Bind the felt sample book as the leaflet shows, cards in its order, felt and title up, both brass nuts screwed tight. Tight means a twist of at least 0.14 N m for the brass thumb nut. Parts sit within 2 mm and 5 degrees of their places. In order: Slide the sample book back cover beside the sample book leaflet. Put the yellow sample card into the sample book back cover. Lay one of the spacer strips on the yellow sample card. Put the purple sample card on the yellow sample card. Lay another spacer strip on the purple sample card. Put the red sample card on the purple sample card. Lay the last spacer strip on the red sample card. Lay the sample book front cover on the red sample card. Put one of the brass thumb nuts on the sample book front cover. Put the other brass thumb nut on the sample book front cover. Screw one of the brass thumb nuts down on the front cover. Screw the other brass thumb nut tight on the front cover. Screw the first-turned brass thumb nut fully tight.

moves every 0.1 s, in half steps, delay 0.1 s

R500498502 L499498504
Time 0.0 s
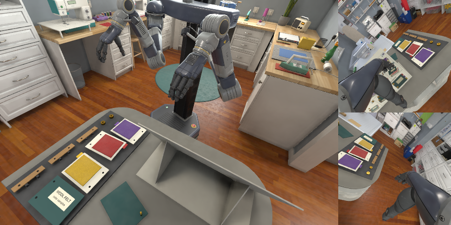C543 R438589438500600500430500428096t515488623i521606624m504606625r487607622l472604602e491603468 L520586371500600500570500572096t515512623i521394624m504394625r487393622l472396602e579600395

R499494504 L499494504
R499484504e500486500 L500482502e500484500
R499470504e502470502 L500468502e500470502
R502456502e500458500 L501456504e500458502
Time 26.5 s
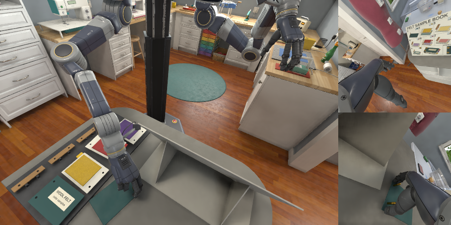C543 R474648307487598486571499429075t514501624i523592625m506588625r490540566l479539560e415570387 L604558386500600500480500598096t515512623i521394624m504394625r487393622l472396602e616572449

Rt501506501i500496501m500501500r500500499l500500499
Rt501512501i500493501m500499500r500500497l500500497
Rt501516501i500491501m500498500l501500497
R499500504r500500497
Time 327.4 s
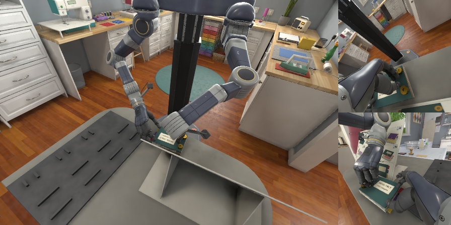C543 R497642366567570476485481403062t519519623i521614619m504579625r487615617l471612597e430608473 L522642354500600500475500403008t516465625i523442625m506442625r490460566l479461560e573574369

Rt498497500 Lt499501500i500498500m500499500
Rt498498500 L502500500t499510500i500489500m500490500
Rt498498499 L502498500500498500500t499516500i501484500m500484500
Rt499498499 L502498500500468500500t500516499i500486500m500487500
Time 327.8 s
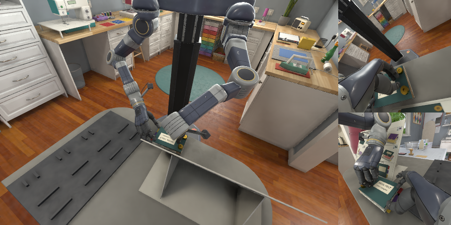C543 R497642366567570475485480403065t516516623i521614619m504578625r487615617l471612597e430608473 L522642354500600500476500403017t515469625i523437625m506437625r490460566l479461560e573574369

L502500500500428500500t500508500m500495500
Rt500499500 L502500498500402500500t501503500i500499500e588526506
L505500497500394500500t503501501i500502500e601528513
L502500498502394502500t503500500e607532524
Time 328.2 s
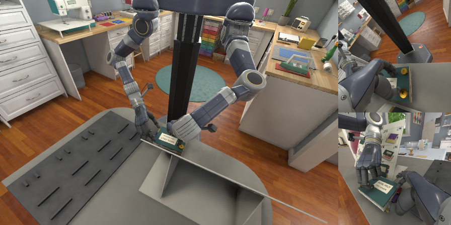C543 R497643366567570476485481403067t515514623i521614619m503577625r487615617l471612597e431608473 L522642353501600499529499404036t513479624i524427625m507428625r490460566l479461560e589579371

L502500500500394502500e605534536
L502500500500392500500t502500500e600532543
L502500500500392502500e591526546
L502500500500398502500
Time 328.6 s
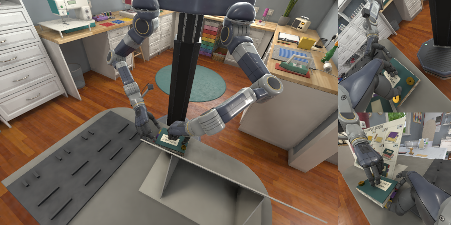C543 R497643366567570476485481403067t515514623i521614619m503578625r487615617l471612597e430608473 L522642353501600500589499454035t515478624i524428625m507428625r490460566l478461560e611585379

L502500498500404502500
L500500500500410502500e535532541
L500498502500416500500e517540538
L500498500500418500500
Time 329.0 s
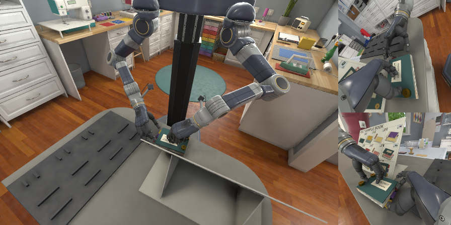C543 R497643366567571476485481403067t515514623i521614619m503578625r487615617l471612597e430608473 L522642353500600500598500522034t515478624i524428625m507428625r490460566l478461560e619591388

L500500500500416500500
L502500500500408500500
L500498500500400500500
L502498498500396500500e425554510
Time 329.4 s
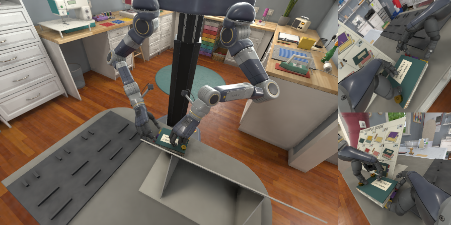C543 R497643366567571476485481403067t515514623i521614619m503577625r487615617l471612597e430608473 L522641353499600501564500577034t515478624i524428625m507428625r490460566l479461560e613603394

L502500498500394498500e411538497
L502502500499394496500e401526487
L504504503501394496500e395514484
L504502503500418498500e419506487
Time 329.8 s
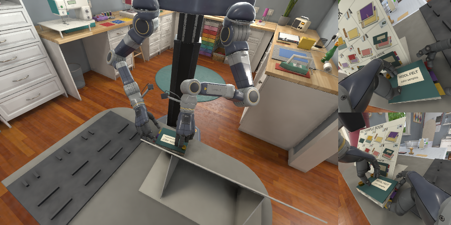C543 R497643366567571476485481403067t515514623i521614619m503578625r487615617l471612597e430608473 L522641352499600500501500600034t515478624i524428625m507428625r490460566l479461560e598609393

L501502504500460498500
L504500503
Lm499501500
hold
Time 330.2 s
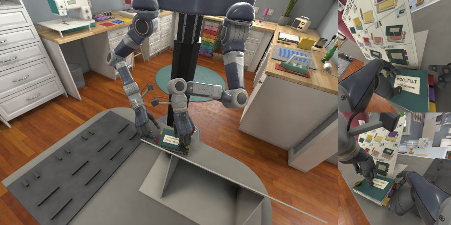C543 R497644366567571477485482403066t515514623i521614619m502577625r487615617l471612597e431608473 L522641353500600500464500593034t515478624i524428625m507429625r490460566l479461560e588609391

R502500500t500490502i500477506m502514500r500476505l501485509 L502498502t500501500i500499500m499499500
R503500496502504498500t500480502i500485506m502523500r500485505l500492506e513510498 L502492502
R505500493506510499500t500477500i500498502m501528499r500498502l500497502e526522501 L502482500
R506500491508512500500t500480496i500511498m500521498r500511499l500506496e538528501 L504476499500506502500m500499500
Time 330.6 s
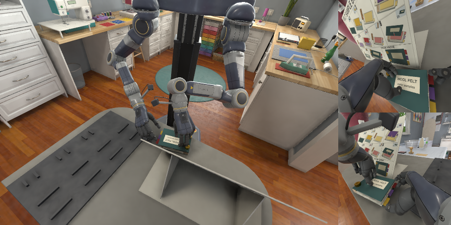C543 R497644365567570476484483403075t515504625i521598625m504589626r487599621l472602603e431609473 L523641353500600500464500593035t515478624i524428625m506428625r490460566l479461560e588609391

R506500489509514498500r500509498e543530500 L507476497498514500500
R510498488509512498500e542528496 L509484496498516500500
R516498489506510499500e536524491 L509492496500516500500
R522498490504506501500e523516486
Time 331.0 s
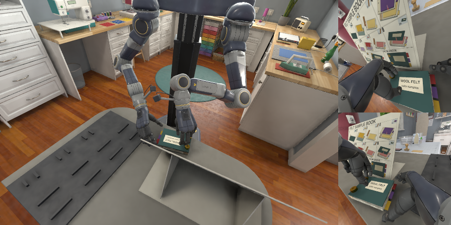C543 R499644362566571475474490404096t515485621i521609623m504610624r487610620l472608600e442616472 L524636352500600500473500596036t515478624i524427625m506427625r490460566l479461560e591608390

R528500493e512512482
R527500495e509510483
R523500496e508508487
R514498499 L502498500
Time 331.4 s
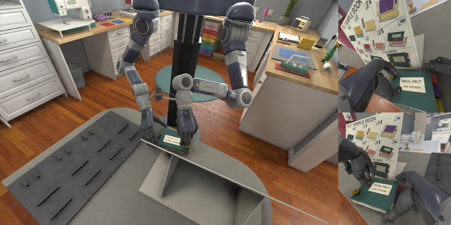C543 R504644361565572474472491404096t515484621i521609623m504610624r487610620l472608599e444618470 L524636351500600500476500597036t515478624i524427625m506427625r490460566l479461560e592608390

hold
hold
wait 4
L500498500
hold
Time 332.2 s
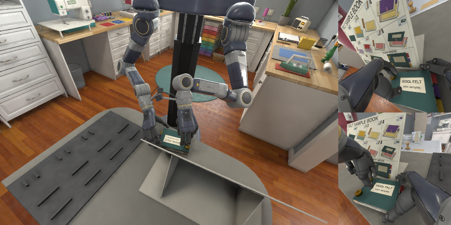C543 R505644360565572474472491404096t515484621i521609623m504610624r487610620l472608599e444618469 L524636351500600500476500597036t515478624i524427625m506427625r490460566l479461560e592608390

hold
Ri500499500m500498500l500499501
Rt500504502i500494502m500494501r500496502l500496503
hold
Rt500504502i500497502r500496502l500495503
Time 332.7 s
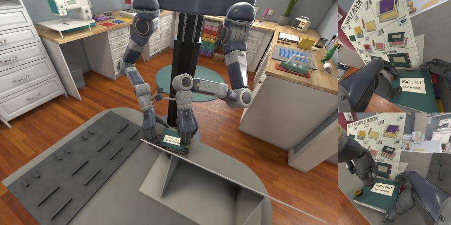C543 R505644360565572474472491404096t515487622i521605624m504605624r487607621l472605602e444618469 L524636351500600500476500597036t515478624i524427625m506427625r490460566l479461560e592608390

Rt500504502i500499501m500496501r500496500l500496502
Ri500498501r500496500
Rt500503501l501500500
Rt500504501
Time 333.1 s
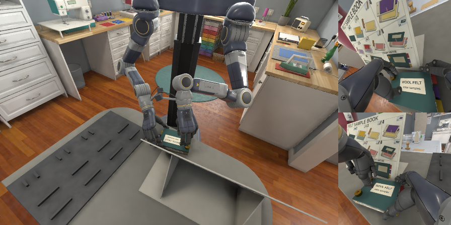C543 R505644360565572474472491404096t515490624i521603625m504603625r488603622l472601604e444618469 L524636351500600500476500597036t515478624i524427625m506427625r490460566l479461560e592608390

Rt500508502i500497501m500497500
Rt500503501i500501500m500499500l500499500
Rt500508502i500498500m500496500
Rt500512503i500496501m501495501
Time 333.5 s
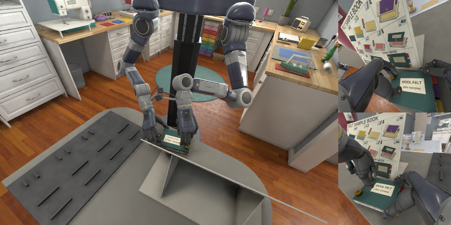C543 R505644360565572475472491404095t516492624i521600626m504604625r487602622l473601604e444618469 L524636351500600500476500597036t515478624i524427625m506427625r490460566l479461560e592608390

Rt499513503r500496500l500498502
Rr500495500l500497502
Rm500495500r500499500l500500501
Rr500503500l500502499
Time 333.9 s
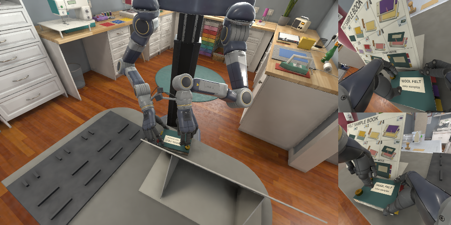C543 R505644360565572475472491404088t516497626i521595627m504605625r487599621l472599605e444618469 L524636351500600500476500597036t515478624i524427625m506427625r490460566l479461560e592608390

hold
hold
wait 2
R495502503
R489502506498498500500e472484499
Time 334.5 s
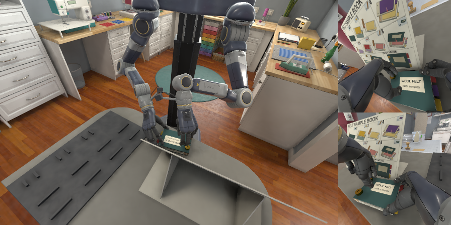C543 R505644361565572475472491404089t517497626i521595627m504606625r487602622l473600605e444618469 L524636351500600500476500597036t515478624i524427625m506427625r490460566l479461560e592608390

R482502511498496500500e454474495
R477500512500494500500t498506501i500503499r500495500l500498501e448468494
R477500514500494500500t498508501i500502499r500497500l499499501e452466495
R477498512500494500500r500500501l499501499
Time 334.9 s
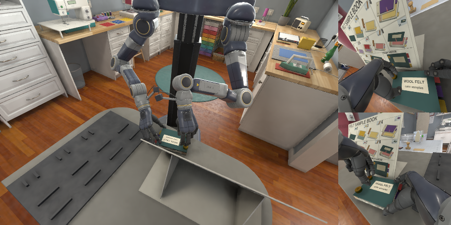C543 R501644363566571477476491403090t517496625i521594627m504607624r487599622l473598606e433612468 L524636351500600500476500597036t515478624i524427625m506427625r490460566l478461560e592608390

R479500512500494500500r500503500l499503498
R481500513
R490500510500496500500
R497498506
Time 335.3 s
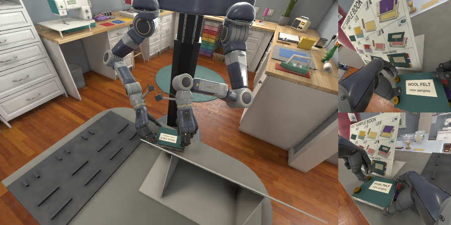C543 R497644365567571479479491403085t516499626i522594628m503604625r487602622l472601604e426606468 L524636351500600500476500597036t515478624i524427625m506427625r490460566l478461560e592608390

Rt499504501r500495500l501496502
Rt499494499i500508498m501498501
Rl501496502
Rt500498499i500503499r500501500l500501500 L504500499
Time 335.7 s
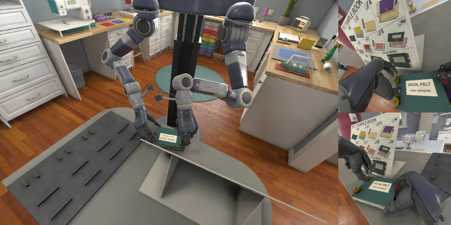C543 R496644365567571480480491402090t515496625i521599626m504603625r487597622l472597606e426605467 L524636351500600500476500597036t515478624i524427625m506427625r490460566l478461560e592608390

R502498502t501504500i500495501m499500499r500504500l499503498 L511498494
R500498498t501503501i500496501m499502500r500505500l499505497 L516500491
R500498492t500499500i500503499m499504499r500505500l499505497 L516502489
R504498491500498502500t500497499i500507498m500505499r500505500l500506497 L511506494
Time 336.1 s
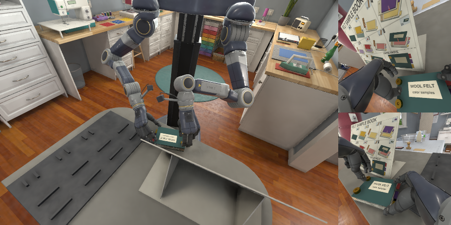C543 R496644364567571480480491402087t516497626i521593628m503604625r487602622l471602603e425605466 L527636349500600500476500597036t515478624i524427625m506427625r490460566l478461560e594608391

R508500491i500504499r500504500l500502499 L507506497
R516500493t500499500m500502500l500498501 L502506500
R522500494l500495503
R525500497l500495503 L502502502
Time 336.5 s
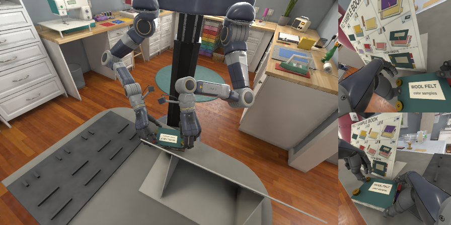C543 R499644362567572480481491402093t516494625i521594627m503609624r487606622l471602603e427607464 L527637349500600500476500597036t515478624i524427625m506427625r490460566l478461560e594608392

R523500498
R514500499t500499499i500504499r500501499
R508500500l500501500
hold
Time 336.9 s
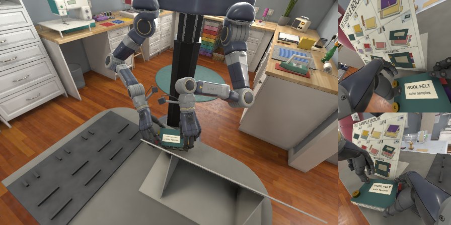C543 R502644362567572480481491402094t516494624i521595627m503609624r487607621l471599605e430610464 L527638349500600500476500597036t515478624i524427625m506427625r490460566l478461560e594608392

Rt500498500i500504499r500501500
Rt500496499i500507498m501498500l501503498
Rt500496499i500508498l501504498
Ri500506498
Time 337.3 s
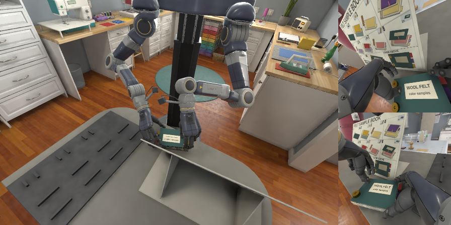C543 R502644362567572480481491402096t516490623i521602625m504608624r487608621l472602603e431610464 L527638349500600500476500597036t515478624i524427625m506427625r490460566l479461560e594608392

Rt499497500i500504499l500502499
Rm500500501l500501499
hold
Ri500501499l500501499
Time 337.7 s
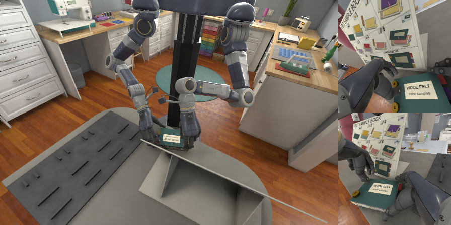C543 R502644362567572480481491402096t515487622i521605625m504608625r487608621l472603603e430610464 L527638349500600500476500597036t515478624i524427625m506427625r490460566l479461560e594608392

hold
Ri500503499
hold
hold
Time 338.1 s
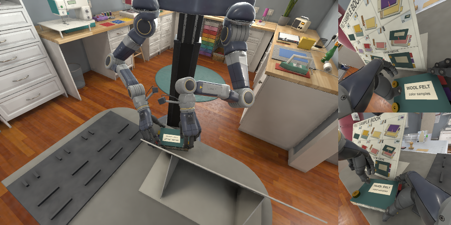C543 R502644362567572480481491402096t515487622i521605624m504608625r487608621l473602604e430610464 L527638349500600500476500597036t515478624i524427625m506427625r490460566l479461560e594608392

hold
hold
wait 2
R506496501494498501500 L510496502
R510492502487494502500 L518494503
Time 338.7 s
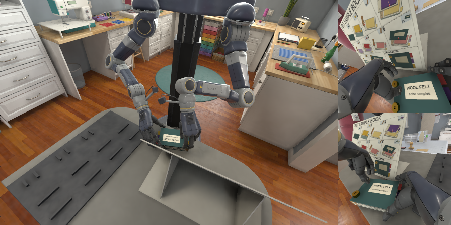C543 R502644362567572480481490402096t515487622i521607624m504608625r487608621l473602603e430610464 L528638349500600500476500597036t515478624i524427625m506427625r490460566l479461560e594608392

R512490502484492501500 L524494504
R512492502481492503500 L524494502
R510494500483494503500 L514498501
R510492500486494501500 L504504501
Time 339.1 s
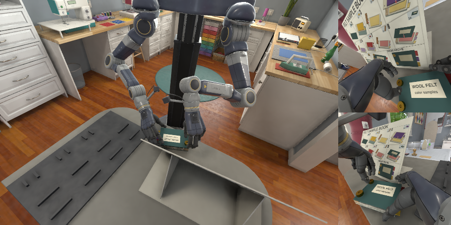C543 R504643361567570475487478403096t515487622i521607624m504608625r487608621l473602603e430609464 L532636349500600500476500597036t515478624i524427625m506427625r490460566l479461560e598609394

R508496501490496500500
L502502500
R502498502500500500500
L502500502
